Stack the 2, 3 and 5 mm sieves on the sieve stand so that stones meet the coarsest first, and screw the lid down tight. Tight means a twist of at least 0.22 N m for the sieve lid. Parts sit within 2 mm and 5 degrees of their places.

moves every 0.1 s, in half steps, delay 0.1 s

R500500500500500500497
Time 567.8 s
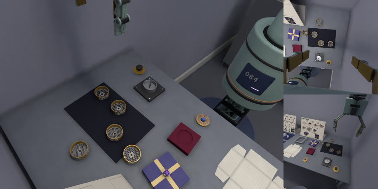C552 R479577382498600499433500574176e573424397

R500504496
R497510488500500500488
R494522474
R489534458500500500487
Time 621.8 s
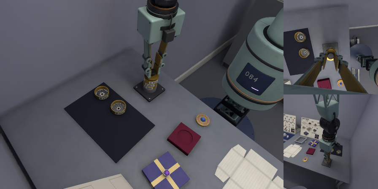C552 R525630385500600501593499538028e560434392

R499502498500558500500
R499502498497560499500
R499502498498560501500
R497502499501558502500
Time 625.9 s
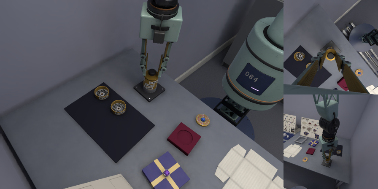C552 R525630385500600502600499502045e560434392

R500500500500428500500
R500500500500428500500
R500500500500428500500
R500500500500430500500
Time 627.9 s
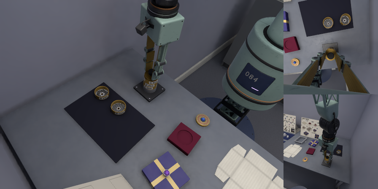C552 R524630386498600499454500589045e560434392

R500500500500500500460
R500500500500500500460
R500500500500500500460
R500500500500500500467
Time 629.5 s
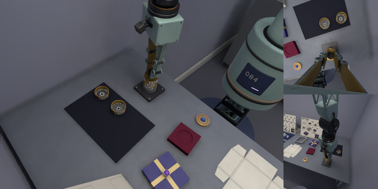C552 R524630386497600499471500596028e560434392

R500500500500532500500
R500500500500532500500
R500500500500532500500
R500500500500532500500
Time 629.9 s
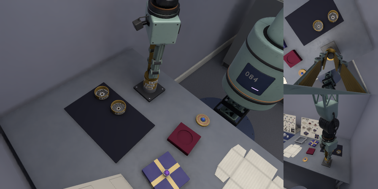C552 R525630386497600500491500600028e560434392

R500500500500532500500
R500500500500532500500
R499500498500532500500
R499500498500532500500
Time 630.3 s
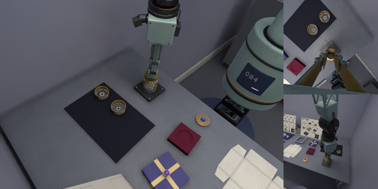C552 R525630385497600501515500599028e560434392

R499500498500530500500
R500500500500530500500
R501500502500532500500
R501500502500532500500
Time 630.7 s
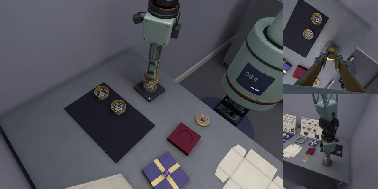C552 R525630385498600501539500592028e560434392

R501500502500528500500
R501500502500518500500
hold
hold
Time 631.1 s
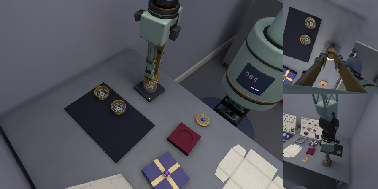C552 R525630385498600502554500584028e560434392

hold
R500500500500518500500
R500500500500546500500
R500500500500566500500
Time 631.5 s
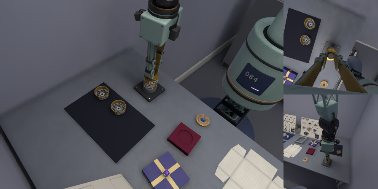C552 R525630385498600502558500581028e560434391

R500502500500572500500
R500502500500572500500
R500500500500572500500
R500500500500574500500
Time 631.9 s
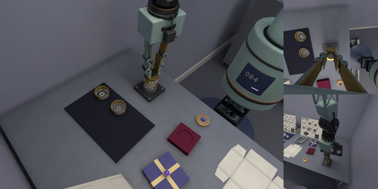C552 R525630385499600503593500537028e560434391

R500500500500574500500
R500500500500572500500
R500500500500572500500
R500500500500572500500
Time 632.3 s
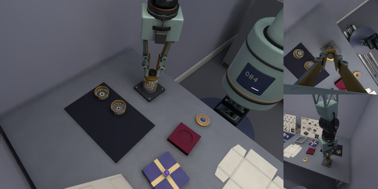C552 R525630384501600503600500491028e560434391

R500502500500574500500
R500502500500574500500
R500500500500572500500
R500500500500562500500
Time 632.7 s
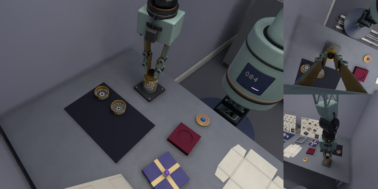C552 R524630384502600502581500441028e560434391

R500500500500536500500
hold
R500500500500502500500
hold
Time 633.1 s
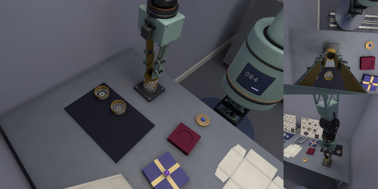C552 R524630384502600501561500420028e560434391

hold
R500500500500500500516
hold
hold
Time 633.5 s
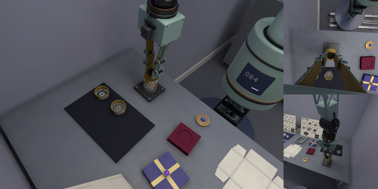C552 R524630384502600501560500420028e560434391

hold
hold
hold
hold
R500500500500492500500
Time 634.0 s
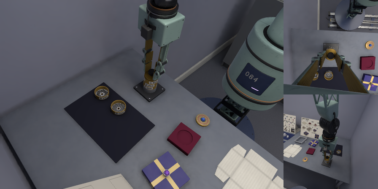C552 R524630384502600501560500420045e560434391

R500500500500464500500
R500500500500440500500
R500500500500428500500
R500500500500428500500
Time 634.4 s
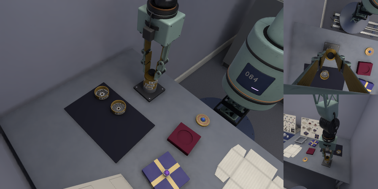C552 R524630384502600502577500436045e560434391

R500500500500428500500
R500500500500428500500
R500500500500428500500
R501500502500428500500
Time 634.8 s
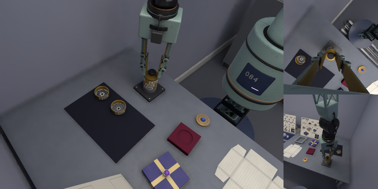C552 R525630384501600503599500484045e560434391

R501500502500428500500
R500500500500428500500
R500500500500428500500
R500500500500430500500
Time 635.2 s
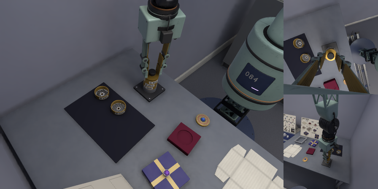C552 R525630385499600503593500536045e560434391

R500500500500430500500
R502500499500428500500
R502500499500428500500
R500500500500428500500
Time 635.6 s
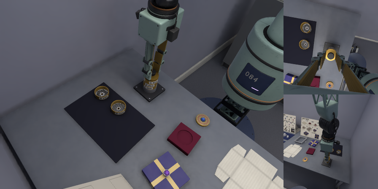C552 R525630385498600502557500582045e560434392

R498500501500428500500
R501500502500428500500
R500500500500428500500
R500500500500428500500
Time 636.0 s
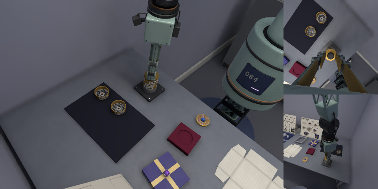C552 R525630386497600500508500600045e560434392

R500500500500430500500
R500500500500428500500
R500500500500428500500
R500500500500442500500
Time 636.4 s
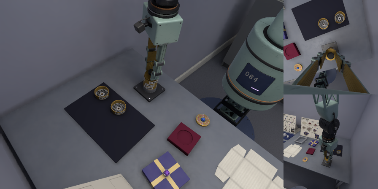C552 R524630386497600499463500593045e560434392

R500500500500470500500
hold
R500500500500500500500
hold
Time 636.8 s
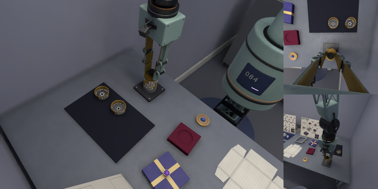C552 R524630386498600498440500580045e560434392

hold
R500500500500500500460
R500500500500500500460
R500500500500500500460
R500500500500500500470
hold
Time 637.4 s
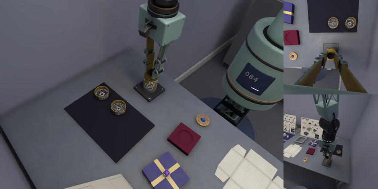C552 R524630386498600498440500580029e560434392

hold
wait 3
R500500500500514500500
R500500500500542500500
R500500500500564500500
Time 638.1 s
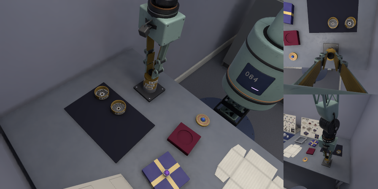C552 R524630386498600498446500584028e560434392

R500500500500570500500
R500500500500570500500
R500500500500572500500
R500500500500572500500
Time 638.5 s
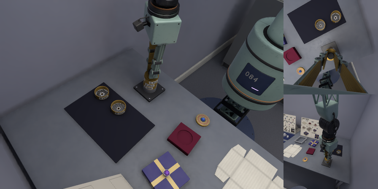C552 R524630385497600500494500600028e560434392

R500500500500572500500
R500500500500572500500
R500500500500572500500
R500500500500572500500
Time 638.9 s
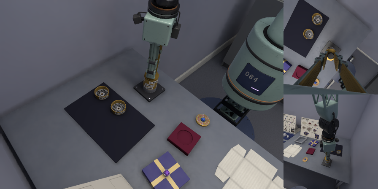C552 R525630385497600501539500592028e560434392

R500500500500572500500
R500500500500572500500
R500502500500572500500
R500502500500572500500
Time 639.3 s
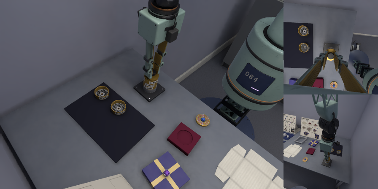C552 R525630385498600502580500560028e560434391

R500502500500572500500
R500500500500572500500
R500500500500572500500
R500500500500572500500
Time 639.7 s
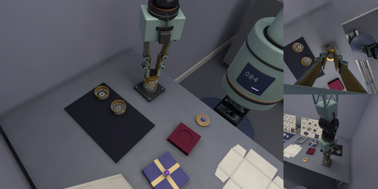C552 R525630385500600503600500504028e560434391

R500500500499572498500
R500500500500572500500
R500500500500572500500
R500500500500572500500
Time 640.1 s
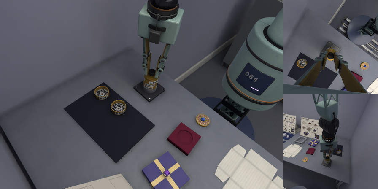C552 R525630384501600503589500454028e560434391

R500500500500572500500
R500500500500554500500
hold
R500500500500506500500
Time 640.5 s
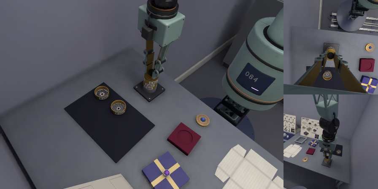C552 R524630384502600502560500420028e560434391

hold
hold
R500500500500500500516
hold
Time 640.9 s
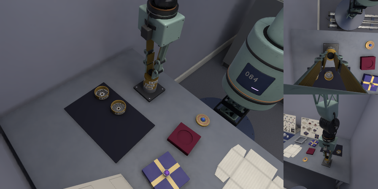C552 R524630384502600502560500420028e560434391

hold
hold
hold
hold
R500500500500494500500
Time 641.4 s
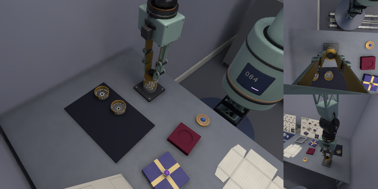C552 R524630384502600502560500420045e560434391

R500500500500468500500
R500500500500442500500
R500500500500430500500
R500500500500428500500
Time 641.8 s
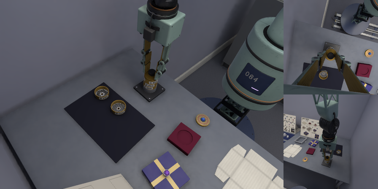C552 R524630384502600502583500445045e560434391

R500500500500428500500
R500500500500428500500
R500500500500428500500
R500500500500428500500
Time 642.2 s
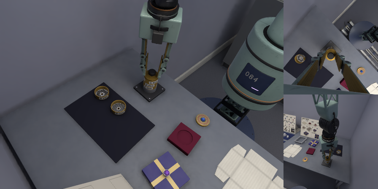C552 R525630385500600503600500495045e560434391

R500500500500428500500
R500500500500428500500
R500500500500428500500
R501500502500428500500
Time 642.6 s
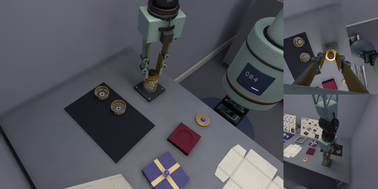C552 R525630385499600503592500540045e560434391

R501500502500428500500
R500500500500428500500
R500500500500428500500
R500500500500428500500
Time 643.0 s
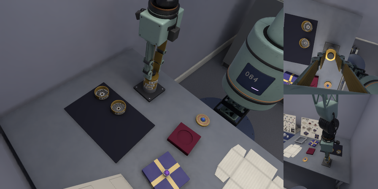C552 R525630385498600502553500585045e560434392

R500500500500430500500
R500500500500430500500
R500500500500428500500
R500500500500428500500
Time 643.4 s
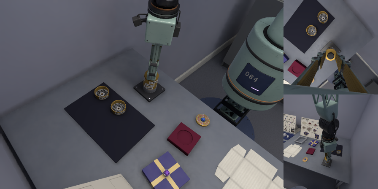C552 R524630386497600500504500600045e560434392

R500500500500428500500
R500500500500428500500
R500500500500428500500
R500500500500440500500
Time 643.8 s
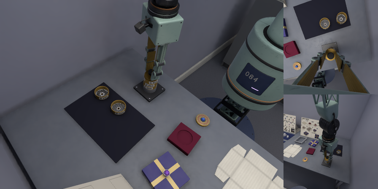C552 R524630386497600499453500588045e560434392

R500500500500466500500
hold
hold
hold
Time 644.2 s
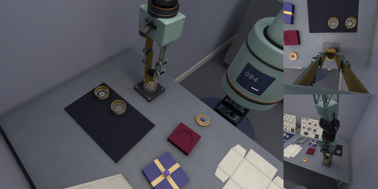C552 R524630386498600498440500580045e560434392

hold
R500500500500500500460
R500500500500500500460
R500500500500500500460
R500500500500500500462
hold
